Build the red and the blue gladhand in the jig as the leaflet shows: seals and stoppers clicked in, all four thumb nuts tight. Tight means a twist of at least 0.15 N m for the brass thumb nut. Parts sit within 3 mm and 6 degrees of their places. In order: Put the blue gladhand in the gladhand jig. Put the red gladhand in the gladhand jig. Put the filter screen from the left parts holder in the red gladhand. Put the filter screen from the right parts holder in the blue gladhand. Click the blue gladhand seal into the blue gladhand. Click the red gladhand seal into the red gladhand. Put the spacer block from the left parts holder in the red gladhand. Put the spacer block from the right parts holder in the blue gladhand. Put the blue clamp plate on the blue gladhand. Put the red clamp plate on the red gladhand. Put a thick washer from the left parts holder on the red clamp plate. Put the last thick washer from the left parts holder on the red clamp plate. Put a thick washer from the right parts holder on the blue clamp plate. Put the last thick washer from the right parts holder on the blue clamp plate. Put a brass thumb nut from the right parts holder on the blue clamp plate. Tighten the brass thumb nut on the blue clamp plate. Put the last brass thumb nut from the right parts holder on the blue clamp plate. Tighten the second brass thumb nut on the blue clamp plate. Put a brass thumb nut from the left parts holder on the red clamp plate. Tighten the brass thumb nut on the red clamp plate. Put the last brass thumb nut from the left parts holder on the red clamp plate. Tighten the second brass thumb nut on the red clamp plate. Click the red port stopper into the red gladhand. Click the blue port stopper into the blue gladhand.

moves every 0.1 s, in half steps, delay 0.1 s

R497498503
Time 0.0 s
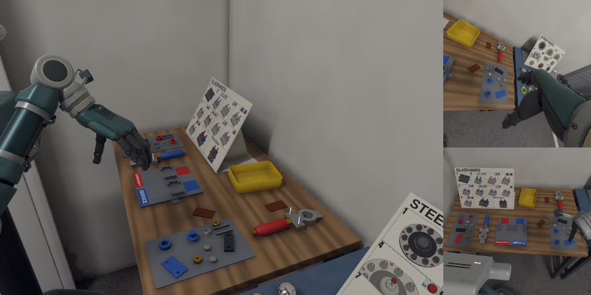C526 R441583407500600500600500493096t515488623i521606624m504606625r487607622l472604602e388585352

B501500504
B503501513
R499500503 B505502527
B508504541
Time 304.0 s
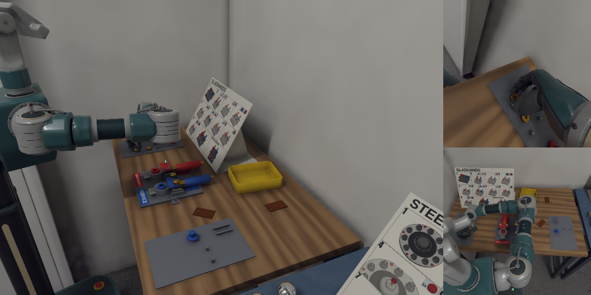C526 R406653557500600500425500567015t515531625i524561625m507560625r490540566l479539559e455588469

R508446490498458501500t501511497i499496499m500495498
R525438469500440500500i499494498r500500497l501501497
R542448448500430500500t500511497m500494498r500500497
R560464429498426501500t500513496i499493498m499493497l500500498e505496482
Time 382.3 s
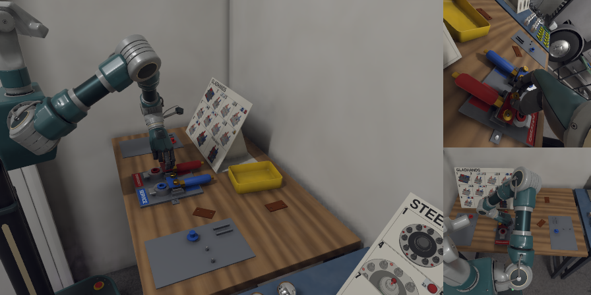C526 R449642502500600500539500408010t515535624i524560625m506560624r490543556l478542551e442538468

Rt504520493i498490496m500491496
Rt504517494i499491497m500493497
Rt503513496i499494498m500495498
R498498501500496500500t501505498i499498499m500498499
R497498499500488500500t499500500i499500500m500501500e510510489
R497500499498454501500t500499500i500501500m500501500e530530460
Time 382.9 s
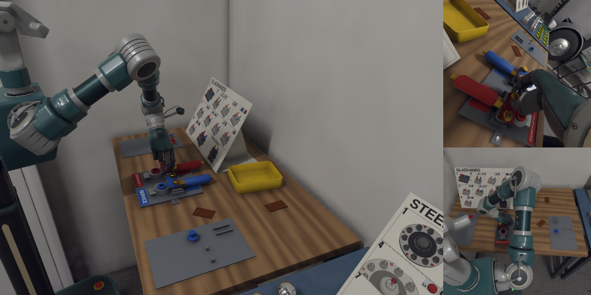C526 R449642502500600500539500408013t515533624i524561625m506560625r490543556l478542551e442538468

R497500499498414501500t500499500i500502500m500502500e548554427
R496502500498388501500t500499500i500502500m500502500e555572400
R496500500500382500500t499497500i500504500m500504500e549584381
R496500500500382500500i500503500m500502500e534584368
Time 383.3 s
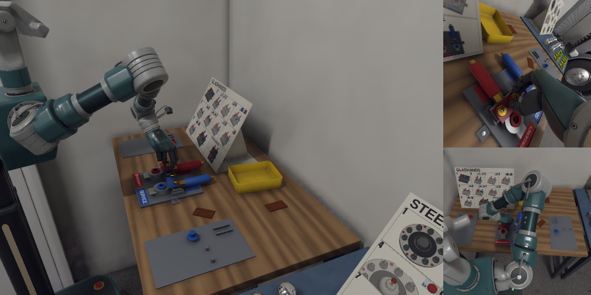C526 R449642502499600499578500437017t515530625i524563625m506562625r490543556l478542551e449546456

R496500500500382500500r500499502l500499501e516576354
R496500500500382500500t500499500m500501500r500498504l501498503e496568348
R496500500500382500500r501497505l501498506e477566341
R497498499500384500500m501501500r500499506l500500504
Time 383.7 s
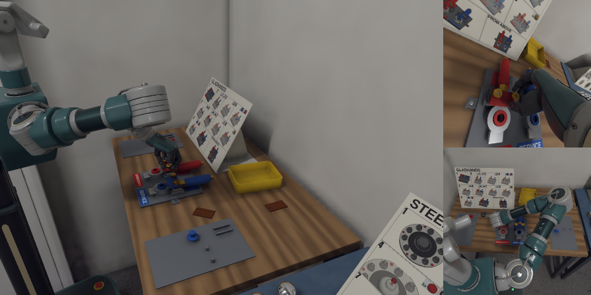C526 R449642501499600499599501513022t514528625i524565625m506565625r490542557l478541552e454561429

R497500497500388500500l500500502
R497498499501400502500r500501503l500500502
R498498501501412502500r500500502e465504439
R498498501501420502500t501500500r500500502
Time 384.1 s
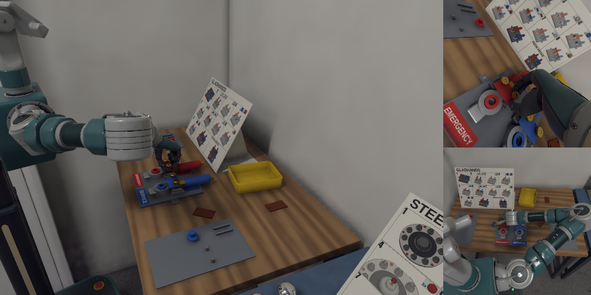C526 R449642501500600498564501577023t514528625i524566625m507566625r490541563l478540557e446568405

R498498501501424502500l500500501
R500498500503430501500r500499501e491506486
R500498500503434501500e499524494
R498500501500434500500e506536499
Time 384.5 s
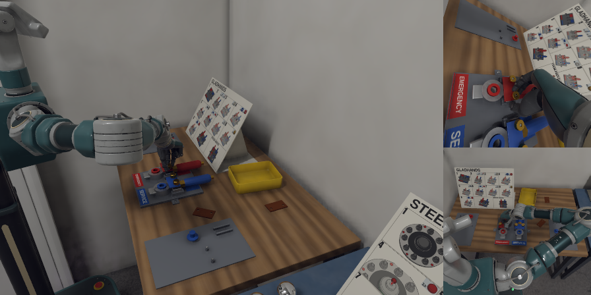C526 R450642501500600499516501599023t515528625i524566625m507566625r490541565l478540558e443567400

R498500501500426500500l501499501
R496500502500420500500
R498498501501412502500
R496500502499400503500
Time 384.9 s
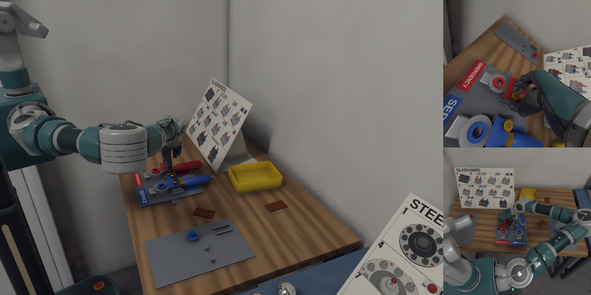C526 R450642501501600499461501592023t515528625i524566625m507566625r490540566l479539559e447573405

R496500502499388503500e540506583
R496500502498382501500
R497498503500380500500e535500600
R496498502498380501500
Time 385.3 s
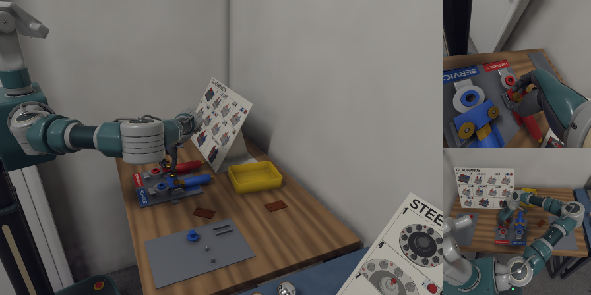C526 R450642501500600500413500549023t515528625i524566625m507566625r490540566l479539559e453574418

R497498503497382499500e522494604
R497500503497382499500
R497500503497382499500e507488587
R496500502497382499500
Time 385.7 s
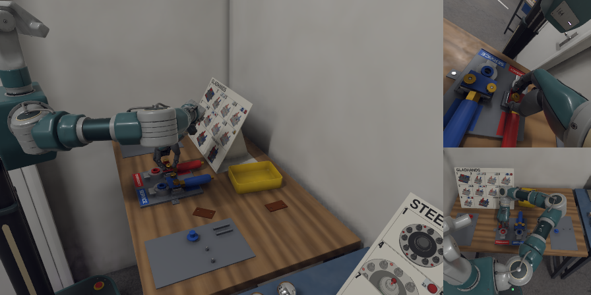C526 R450642501500600500405500470023t515528625i524566625m507566625r490540566l479539559e457574437

R496498502499394498500e499484560
R498498501499436498500
R500498500498476496500
hold
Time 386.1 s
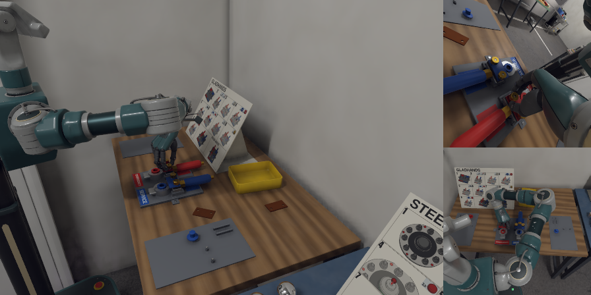C526 R449642502499600500444500417023t515528625i524566625m507566625r490540566l479539559e457571449

hold
Rt500502500i500499500m500499500
R496500502500504500500t500505500i500495500m500495500
R496500502500506500500t500505500
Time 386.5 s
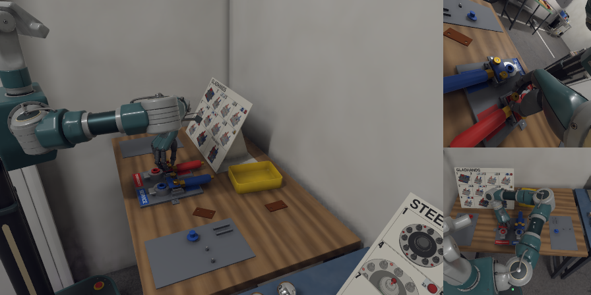C526 R450642502500600500445500416022t515529625i524565625m507565625r490540566l479539559e457571449

R497500499500506500500t500504500i500495500m500495500
R497498499500510500500t501509497i499497498m500498498
R497498499500522500500t502521492i498492496m499493496r500500497l500500498
R499500498501556497500t503528488i498489495m499490495l501500497
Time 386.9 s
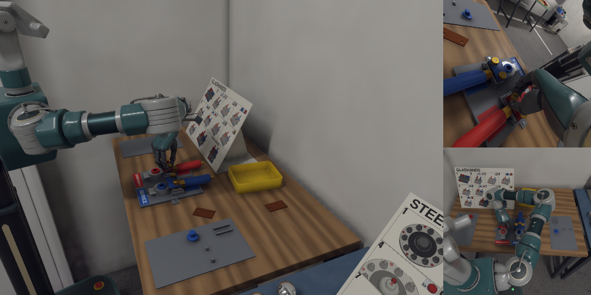C526 R450642502500600500438500421013t514533624i523562625m506561624r490540565l479539559e457572448

R498500496501592497500t504528488i498487495m499489495r500500497e501512449
R500498496502612499500t505528487i498485494m499488494r500500497l501501497
R500498496502618499500i498485495r500500497e493506417
R497498495502618499500t506528487r500500497l500500498
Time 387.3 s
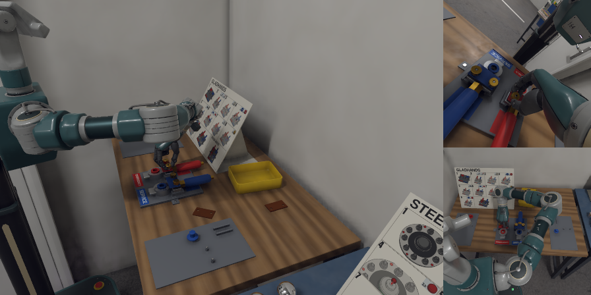C526 R450642502500600500402500479011t514535623i523562625m505560624r490540561l479540555e457574436

R497498495502618499500r500501497l500500498e479502397
R498498496502618499500
R498498496502618499500t506527488r500501498l500501498e466494401
R497498497502616499500t505525489r500501498l500501498
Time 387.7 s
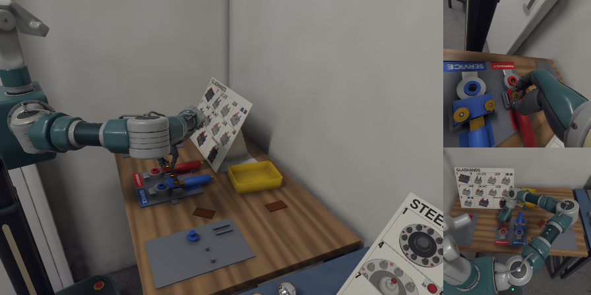C526 R450642501500600499412501547011t514536623i524562625m505560624r490540558l479540553e454574421

R497498497502614499500
R497498499501602497500t504524489m501489495r500501499l500501499
R497498499501590497500e469484452
R496498500501580497500
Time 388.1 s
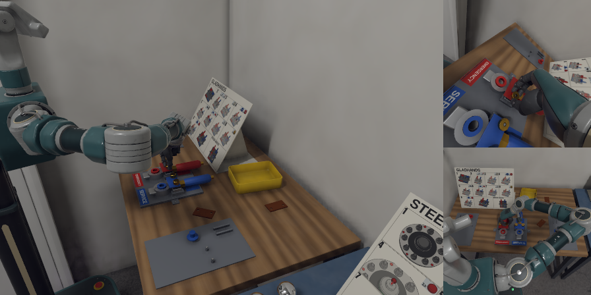C526 R450642501500600499466501594011t515535623i524562625m506560624r490541557l478541551e447573404

R496498500501576497500t504523490m499490496r499501499e481504469
R494498501501574497500e488526475
R495498503501574497500
R495500503501576497500
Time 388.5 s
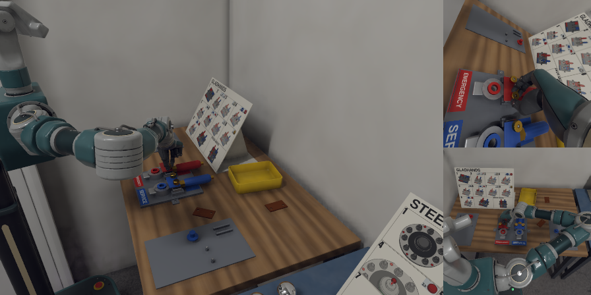C526 R450642501500600499518501598011t515535623i524562625m505560624r490542556l478542551e443573399

R495500504501580497500
R497498503502586499500t504522491i498486495m500491496r500501500
R498498505502594499500
R496498506501604497500m500492497
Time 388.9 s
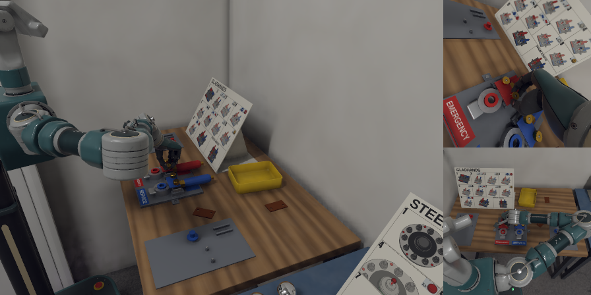C526 R449642501499600500568500573011t515535623i524562625m505560624r490543556l478542551e445575402

R496498506499612498500e552498617
R495498504499616498500t504521492
R497498503499616498500e535504629
R497500503499616498500e523488626
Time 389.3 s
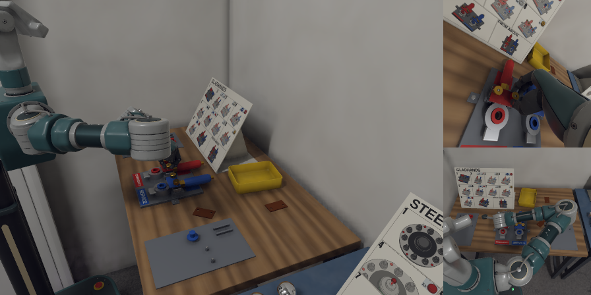C526 R449642502500600501600500496011t514534624i524561625m505560624r490543556l478542551e456577429

R497500503497616499500t505521492i497488495m501493497e511450618
R497498503497614499500m501494497e498428606
R499498503497584499500t505520492e492442574
R498498501500548500500t505522491i498487495m499492496e493464536
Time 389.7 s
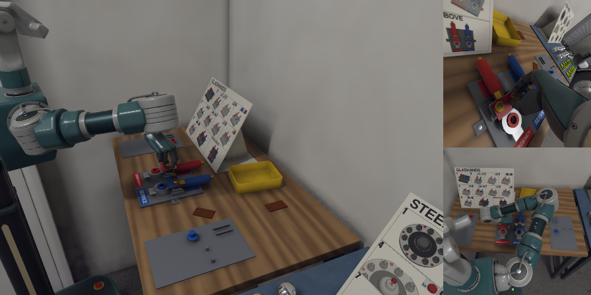C526 R449642502500600500575500434012t514534623i523562625m506560624r490543556l478542551e457569446

R498498501500524500500t506525489i498485494m499490495
R498498501500518500500t506527488i498484494m499489495e495482513
R498498501498518501500t506528487
R498496501498518501500i498483493e496484511
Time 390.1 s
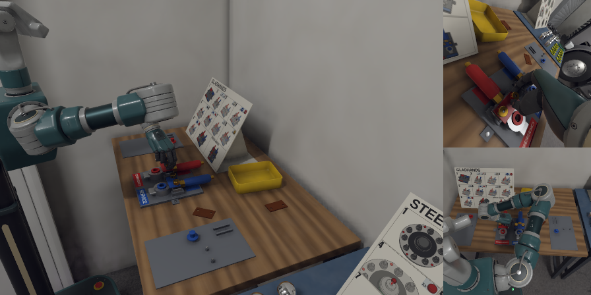C526 R449642502501600500562500422011t515535623i523562625m505559624r490543556l478542551e456564451

R500498500498518501500e496486511
R500498500500516500500
R493500503499514503500t505526489i497484494m500491496e489464523
R485504507498512505500e454394567
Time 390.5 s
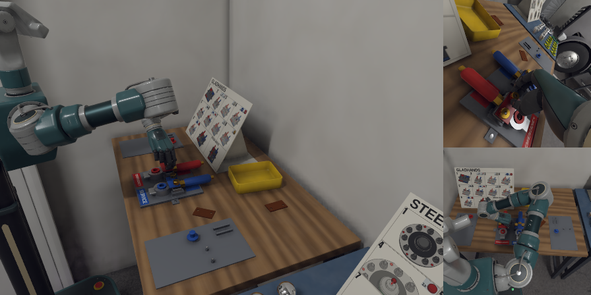C526 R449642502500600500553500415011t514535623i524561625m505559624r490543556l478542551e455561454

R496498502498518501500e413338597
R503494497501522497500t504523490m501492496e422378575
R505494496501522497500
R505498496502514499500t504521492i497483494m501493497
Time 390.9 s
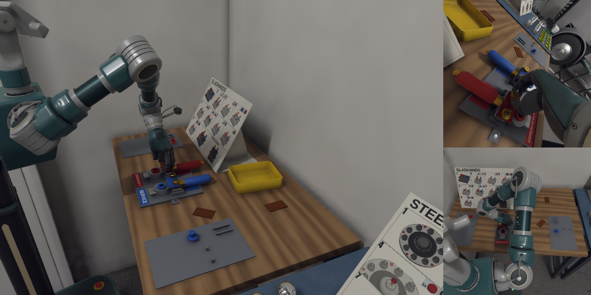C526 R448642503500600499542499409011t515536623i523563625m506559624r490543556l478542551e443538468

Rt503516494i498487495m500495498
Rt504519493i498486495m500494498
Rt505523491m500493497
Rt505524490i498486494
R498500501
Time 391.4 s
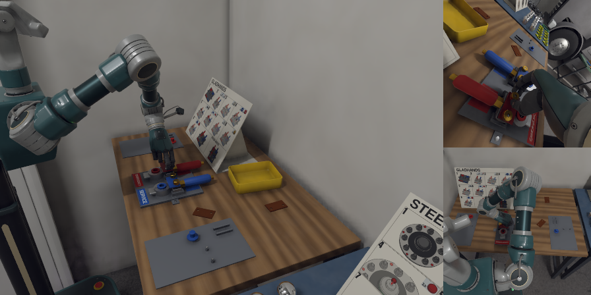C526 R449643502500600500537500407011t514534623i523561625m506560624r490543556l478542551e442538468

Rm499492496
R498498501
hold
Rt504517494i498490497m500495498
R500496500500496500500t501505498i499497499m500499499
R500496500498482501500t500499500i500501500m500501500e512512483
R500498500498444501500t500499500i500501500m500501500e533534452
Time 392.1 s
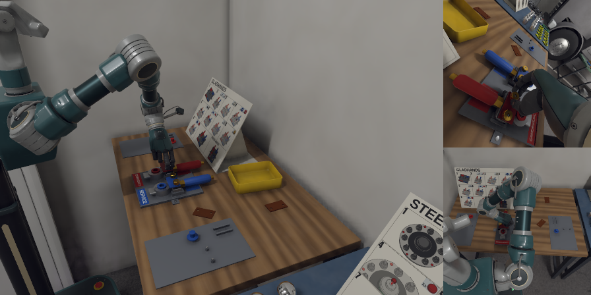C526 R449642502500600500538500408012t514534623i523562625m505560624r490543556l478542551e442538468

R498498501498406501500t500499500i500502500m500502500e549558420
R496500500500386500500t500499500i500502500e553576394
R496500500500382500500i500501500m501502500e545586378
R496500500500382500500i500499500e529584368
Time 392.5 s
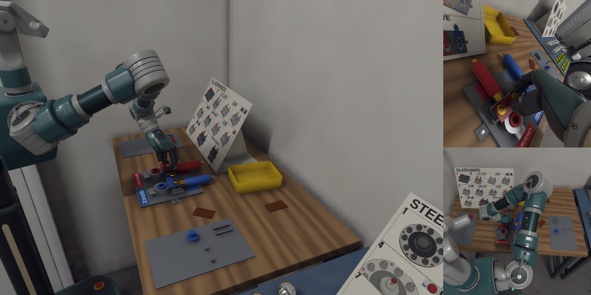C526 R449642502500600499580500440018t514531624i523564625m505562624r490543556l478542551e450547454

R497498499500382500500i500498500e508564355
R496498500500382500500m500499500e489556351
R496498500500382500500
R497500497500386500500
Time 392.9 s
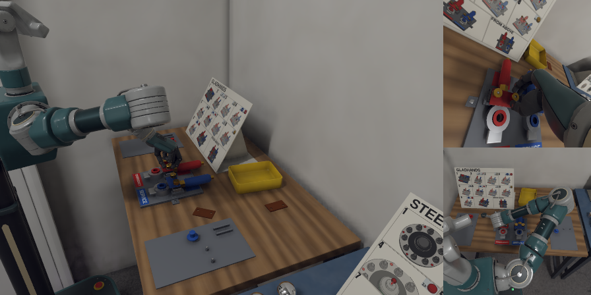C526 R449642502500600499599501517018t514530624i523563625m506563624r490543556l478542551e453561427

R498500496500390500500e452518386
R497500499498404501500
R496500500499416503500i500498499
R497500499501424502500
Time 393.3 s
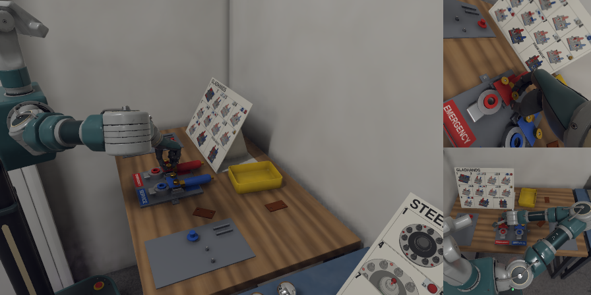C526 R450642501501600499561501579018t514531624i523564625m506562624r490543556l478542551e446564406

R499498498501428502500i500498499
R500498500501434502500e494502487
R498498501501436502500e501526493
R497500499501436502500i500496499e506540499
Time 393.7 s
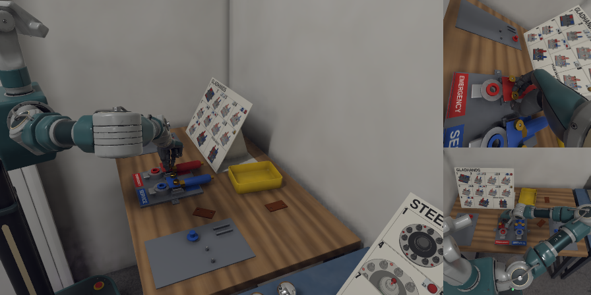C526 R450642501500600499511501599018t514531624i524564625m506562624r490543556l478542551e443565401

R497500499500428500500
R498500501498422501500
R496500502498414501500i499496499
R496500500499402503500i499495499
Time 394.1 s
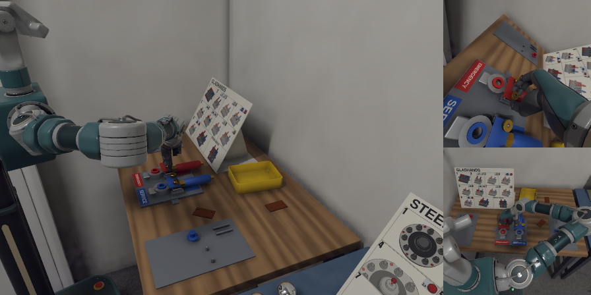C526 R450642501501600499469501595018t514531624i524564625m506562624r490543556l478542551e446569403

R496500500499390503500e539510579
R497500499499382503500m500500499
R498498501500380500500e535502600
R498500501500382500500i499497499
